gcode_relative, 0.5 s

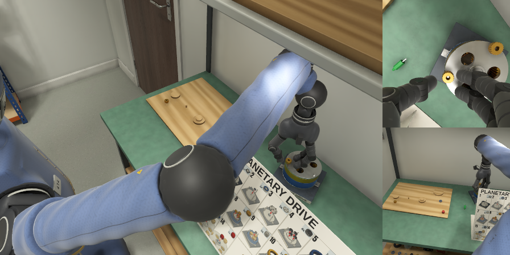R 841 -392 113, 0 -1 -100, 73 -68 1, 28, tips 0 -26 177, 15 25 178, -15 25 178. Base. Camera 293 -747 844, 34 62 -71, 87 -49 -2

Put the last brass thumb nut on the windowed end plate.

G91 G1 X-0.3 Y-0.1 Z16.1 A0.1 B0.1 C0.0 S28.3
